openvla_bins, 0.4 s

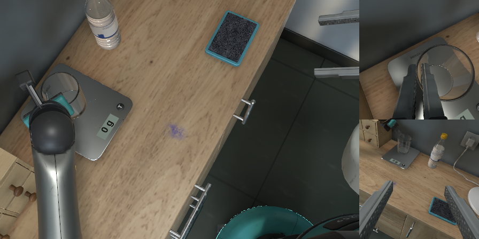R 235 -119 659, -86 -2 51, 14 -97 20, 80. L -278 -42 847, -34 -28 90, 82 -56 14, 7. Camera 903, 0 -32 -95

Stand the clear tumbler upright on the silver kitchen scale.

128 128 128 128 128 128 255 124 129 136 127 127 126 0
